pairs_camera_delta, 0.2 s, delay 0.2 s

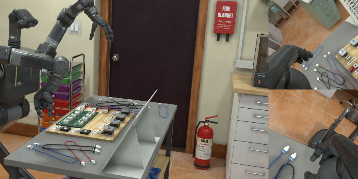R -382 106 1534, 15 99 1, -92 14 36, 13, tips 15 27 124, 15 66 126, 6 44 74, -10 40 66, -22 39 60. L -192 -283 2005, -5 97 25, -91 -15 38, 96, tips 15 12 123, 21 -106 124, 4 -106 125, -13 -107 122, -28 -104 102. Base. Camera 1498, 5 -97 -25

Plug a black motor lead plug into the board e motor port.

R: position x=-10 y=+25 z=-8 rotation rx=+7.7 ry=+34.8 rz=+3.7 grip=+1 thumb thumb_x=+0 thumb_y=+0 thumb_z=+0 index index_x=+0 index_y=+0 index_z=+0 middle middle_x=+0 middle_y=+1 middle_z=+0 ring ring_x=+0 ring_y=+0 ring_z=+0 little little_x=+0 little_y=+0 little_z=+0 | L: position x=+0 y=+0 z=+0 rotation rx=+0.1 ry=+0.0 rz=+0.0 | base forward=+0 left=+0 turn_left=+0.0
